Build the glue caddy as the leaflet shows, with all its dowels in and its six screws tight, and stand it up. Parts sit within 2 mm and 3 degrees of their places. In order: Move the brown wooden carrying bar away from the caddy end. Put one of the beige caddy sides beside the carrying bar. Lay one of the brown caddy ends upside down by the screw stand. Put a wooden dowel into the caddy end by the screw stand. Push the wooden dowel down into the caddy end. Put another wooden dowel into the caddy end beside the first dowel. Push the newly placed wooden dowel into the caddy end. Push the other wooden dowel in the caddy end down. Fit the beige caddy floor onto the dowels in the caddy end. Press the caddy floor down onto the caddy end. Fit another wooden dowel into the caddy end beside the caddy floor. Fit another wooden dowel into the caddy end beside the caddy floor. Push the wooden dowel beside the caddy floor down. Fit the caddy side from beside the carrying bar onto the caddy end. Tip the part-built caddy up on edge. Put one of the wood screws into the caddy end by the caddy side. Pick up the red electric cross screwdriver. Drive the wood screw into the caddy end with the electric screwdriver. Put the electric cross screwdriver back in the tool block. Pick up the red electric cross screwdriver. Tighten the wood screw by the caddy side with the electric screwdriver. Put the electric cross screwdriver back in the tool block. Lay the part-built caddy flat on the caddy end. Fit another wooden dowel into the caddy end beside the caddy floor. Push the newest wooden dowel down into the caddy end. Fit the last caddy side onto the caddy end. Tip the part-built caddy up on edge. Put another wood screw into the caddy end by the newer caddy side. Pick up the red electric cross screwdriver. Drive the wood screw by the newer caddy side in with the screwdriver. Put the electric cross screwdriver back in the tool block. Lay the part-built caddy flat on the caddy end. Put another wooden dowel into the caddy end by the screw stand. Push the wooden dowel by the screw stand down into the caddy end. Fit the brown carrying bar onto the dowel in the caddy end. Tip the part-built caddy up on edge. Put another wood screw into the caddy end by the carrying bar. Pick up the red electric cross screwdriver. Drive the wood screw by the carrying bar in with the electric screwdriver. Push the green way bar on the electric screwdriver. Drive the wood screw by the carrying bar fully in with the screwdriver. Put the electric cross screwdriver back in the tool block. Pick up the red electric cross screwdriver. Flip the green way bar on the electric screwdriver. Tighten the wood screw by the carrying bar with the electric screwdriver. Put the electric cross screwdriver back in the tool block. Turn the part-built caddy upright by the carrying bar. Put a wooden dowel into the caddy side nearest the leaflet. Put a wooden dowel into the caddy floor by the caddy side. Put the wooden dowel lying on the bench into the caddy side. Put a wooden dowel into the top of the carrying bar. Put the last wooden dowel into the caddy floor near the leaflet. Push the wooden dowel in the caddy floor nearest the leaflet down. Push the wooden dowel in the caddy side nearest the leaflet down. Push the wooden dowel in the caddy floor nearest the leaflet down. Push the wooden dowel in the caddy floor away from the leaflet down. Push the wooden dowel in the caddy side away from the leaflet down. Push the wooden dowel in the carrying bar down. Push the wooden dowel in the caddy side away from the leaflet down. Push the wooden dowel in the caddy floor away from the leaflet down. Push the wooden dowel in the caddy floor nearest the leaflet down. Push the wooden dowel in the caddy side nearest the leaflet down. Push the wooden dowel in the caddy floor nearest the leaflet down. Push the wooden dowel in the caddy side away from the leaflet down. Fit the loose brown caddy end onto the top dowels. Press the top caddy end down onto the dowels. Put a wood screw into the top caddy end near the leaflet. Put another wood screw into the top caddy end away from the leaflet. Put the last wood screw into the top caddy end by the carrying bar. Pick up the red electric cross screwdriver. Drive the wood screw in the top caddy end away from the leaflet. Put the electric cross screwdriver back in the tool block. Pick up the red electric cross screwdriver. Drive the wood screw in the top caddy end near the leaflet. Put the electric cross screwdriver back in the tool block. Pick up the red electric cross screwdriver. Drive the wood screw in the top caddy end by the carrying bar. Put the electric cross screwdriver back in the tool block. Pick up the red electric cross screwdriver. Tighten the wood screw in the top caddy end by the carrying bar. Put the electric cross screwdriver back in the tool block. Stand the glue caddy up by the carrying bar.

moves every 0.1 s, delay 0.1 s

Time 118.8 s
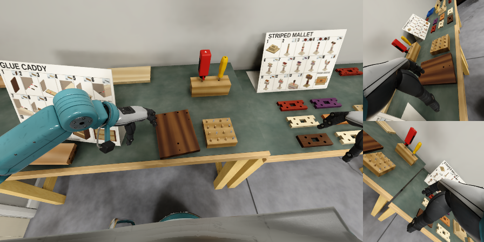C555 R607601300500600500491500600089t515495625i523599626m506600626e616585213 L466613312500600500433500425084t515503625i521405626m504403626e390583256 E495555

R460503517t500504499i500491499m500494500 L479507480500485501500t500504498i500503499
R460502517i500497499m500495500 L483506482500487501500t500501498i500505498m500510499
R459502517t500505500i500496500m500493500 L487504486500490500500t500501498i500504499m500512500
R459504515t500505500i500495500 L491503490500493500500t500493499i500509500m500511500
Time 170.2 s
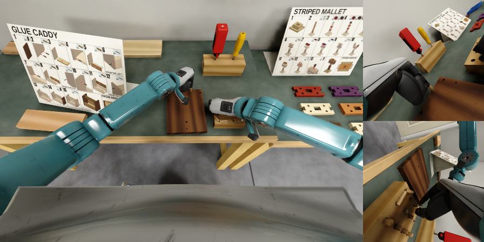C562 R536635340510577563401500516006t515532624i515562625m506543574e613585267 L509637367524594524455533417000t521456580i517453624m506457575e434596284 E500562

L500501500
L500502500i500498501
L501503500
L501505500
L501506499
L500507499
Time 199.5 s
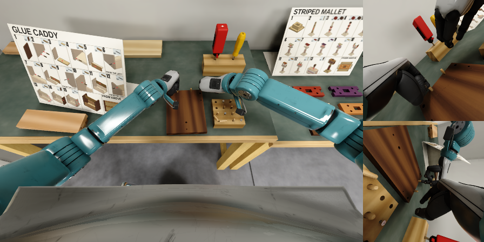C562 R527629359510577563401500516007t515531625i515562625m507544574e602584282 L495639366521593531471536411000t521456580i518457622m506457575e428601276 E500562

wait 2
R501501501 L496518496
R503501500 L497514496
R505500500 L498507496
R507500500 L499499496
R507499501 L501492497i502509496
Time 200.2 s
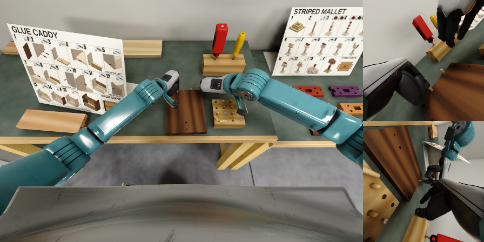C562 R529629359510577563401500516007t515531625i515562625m507544574e603583281 L494639365520594529471534411000t521456580i519459621m506457575e427601276 E500562

R507499500 L504486499e498496505
R508500500 L508486501i499497502
R508502500 L512490501i499493504
R508502500 L515494501i499492504
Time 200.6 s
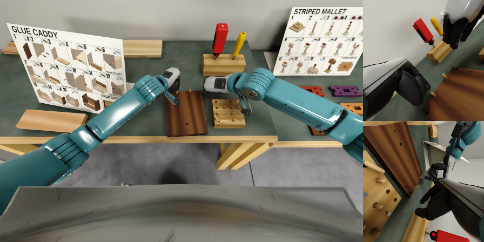C562 R532628359510577564401500516007t515531625i515562625m507544574e606582280 L497634365519594529470533410000t521456580i519461621m506457575e429600278 E500562

R508501500 L516497501i499495502
R507500500 L517499500
R505500501 L517500500i499497501
R503500501 L516501501
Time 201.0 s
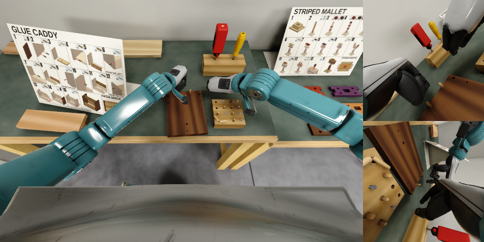C562 R535629359510577563401500516007t515531625i515562625m507544574e608581279 L504632365519594528470533410000t521456580i518454624m506457575e435600279 E500562

R503501500 L515502500
R502501500 L510505500
L504508500
L502509500
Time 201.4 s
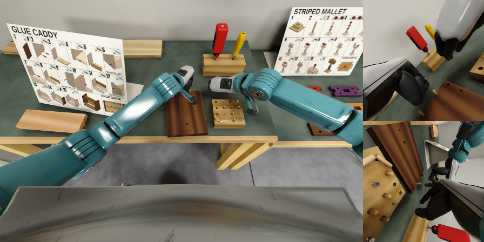C562 R536629359510577563401500516007t515531625i515562625m507544574e608580279 L509634365519594528470533410000t521456580i517452625m506457575e439600280 E500562

L501506500
L500503500
hold
hold
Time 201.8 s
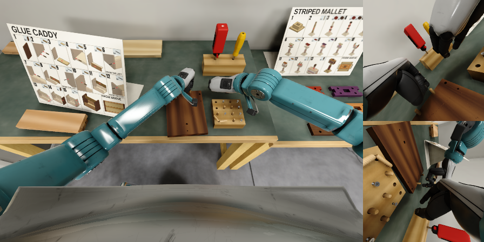C562 R536629359510577563401500516007t515531625i515562625m507544574e608580279 L509636365519594528470533410000t521456580i517452625m506457575e440600279 E500562

L499501498
L498502495
L498503496
L500504498
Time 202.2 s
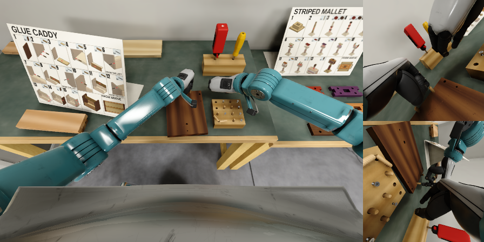C562 R536629359510577563401500516007t515531625i515562625m507544574e608580279 L509636364519594529470533410000t521456580i517452625m506457575e439601279 E500562

L501504500
L501503500
hold
hold
L500503499
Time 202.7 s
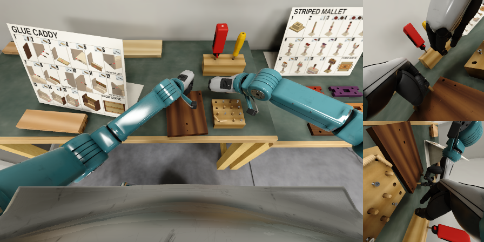C562 R536629359510577563401500516007t515531625i515562625m507544574e608580279 L509638364519594529470533410000t521456580i517452625m506457575e439601278 E500562

L500505499
L499507499
L498509499
L497511499i500501500
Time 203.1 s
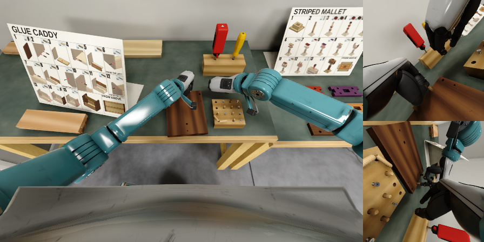C562 R536629359510577563401500516007t515531625i515562625m507544574e608580279 L509638364520594529470534411000t521456580i517452625m506457575e439601278 E500562

L497513499
L497515499
L496516499
L496517499
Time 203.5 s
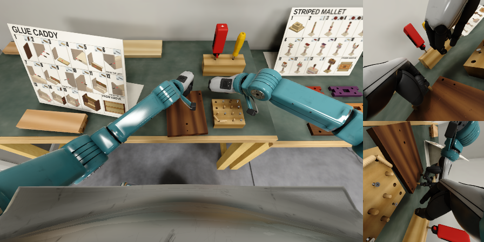C562 R536629359510577563401500516007t515531625i515562625m507544574e608581280 L509639364521593530470535411000t521456580i517452625m506457575e439602278 E500562

L496518498
L496519498i500502499
L496519499
L496521499i501503499
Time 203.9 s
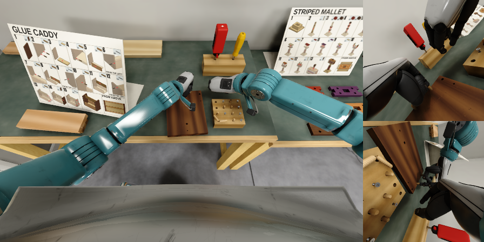C561 R536629359510577564401500516007t515531625i515562625m507544574e608581280 L509639364521593531471536411000t521456580i517452624m506457575e439602277 E500562

L496522498497499502500i501504499
hold
L496522498i500503499
Li500501499
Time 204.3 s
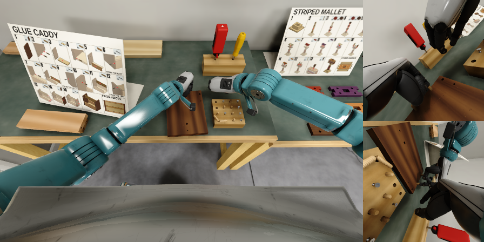C561 R536629359510577564401500516007t515531625i515562625m507544574e608581280 L509639365521593531471536411000t521456580i518453624m506457575e439602278 E500562

hold
hold
L496519498
L497516498
L498512499i499499500
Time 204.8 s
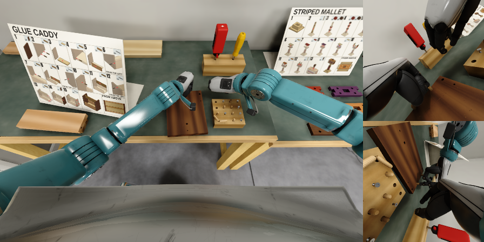C561 R536629359510577564401500516007t515531625i515562625m507544574e608581280 L509639364521593530471535411000t521456580i518453624m506457575e439602278 E500562

L499508500e499498503
L499505500
L500502500
L500498500
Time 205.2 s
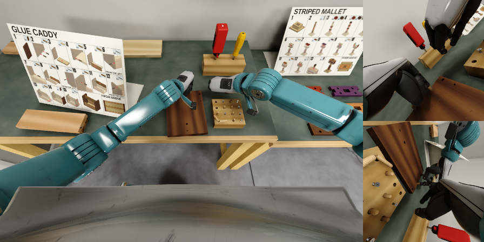C562 R536629359510577563401500516007t515531625i515562625m507544574e608580279 L509638364520594529471534410000t521456580i517454624m506457575e439601278 E500562

L500494500
L499490500
L499488500i500498501
L496487496
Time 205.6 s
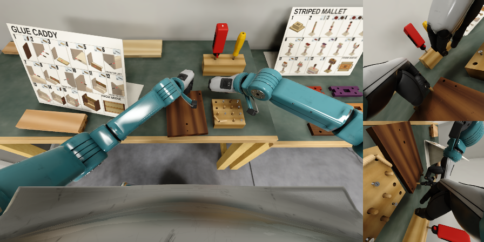C562 R536629359510577563401500516007t515531625i515562625m507544574e608580279 L509635364519594528471533410000t521456580i518455624m506457575e438600279 E500562

R500499500 L492485490
R498493501498503500500 L487481483
R495485502495506501500 L484478477
R491477504493510502500 L480482473
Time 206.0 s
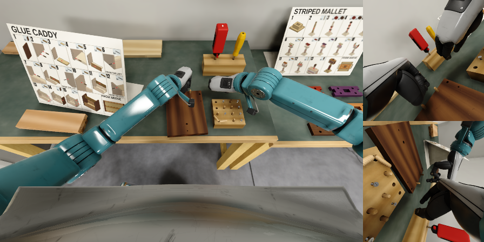C562 R536627359512578561402500519007t515531625i515562625m507544574e607580280 L505628358519594529471533410000t521456580i518452624m506457575e431602276 E500562

R488473506491512503500e487494518 L477488471
R485477509491514505500 L476492470
R484484512492514506500 L476495469e470502480
R483492512493514508500 L475495468
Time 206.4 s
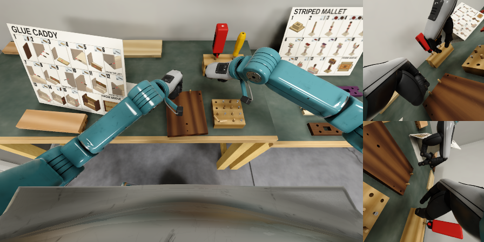C562 R531617362517586548407498537007t515531625i515562625m507544574e600579288 L495623346519594529471533410000t521456580i518452624m506457575e419604267 E500562

R483495512494515508500 L474494468
R483497512494515508500 L472495469
R483498512495514508500 L470497470
R483498512495514508500 L471496471
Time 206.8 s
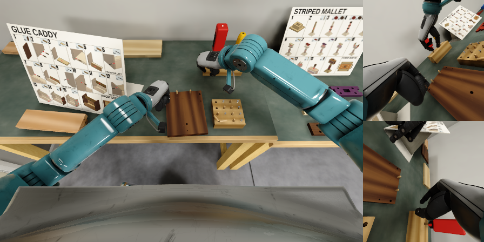C562 R524615366516591537416492554007t515531625i515562625m507544574e592581291 L485620333519594529471533410000t521456580i518452624m506457575e409603259 E500562

R482498512495514508500 L473494470
R483498513494515508500 L475494469
R483498513494515508500 L476494470
R483497513495514508500 L480496475
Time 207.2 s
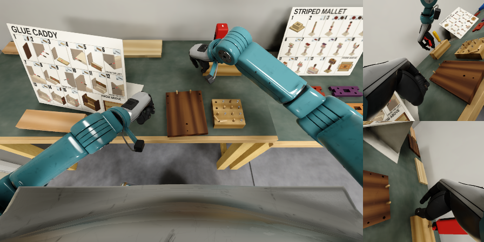C562 R516615371511596526431489572007t515531625i515562625m507544574e582583295 L473618320519594529471533410000t521456580i518452624m506457575e396598247 E500562

R485497511496513508500 L486498484
R491499507497508505500 L494500493
R497500503499503502500
L500500500
